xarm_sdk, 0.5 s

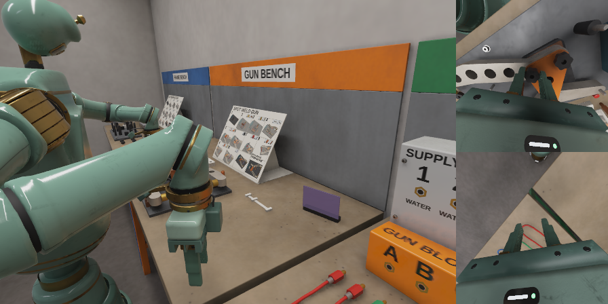R 271 -450 981, 0 0 -100, 56 83 0, 39. L 361 243 935, 0 0 -100, 66 75 0, 29. Base. Camera 167 -782 1287, 44 84 -30, 88 -48 -6
right.set_servo_cartesian([271.3, -450.0, 981.3, 180.0, 0.0, 146.2])
right.set_gripper_position(299)
left.set_servo_cartesian([360.7, 243.4, 935.0, -180.0, 0.1, 138.6])
left.set_gripper_position(220)
base.move(0.0, 0.0, 0.0)

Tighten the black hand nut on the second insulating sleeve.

right.set_servo_cartesian([270.9, -449.9, 981.5, 180.0, 0.0, 146.3])
left.set_servo_cartesian([359.2, 244.1, 935.6, -180.0, 0.1, 73.6])
left.set_gripper_position(0)
base.move(0.0, -0.1, 0.0)
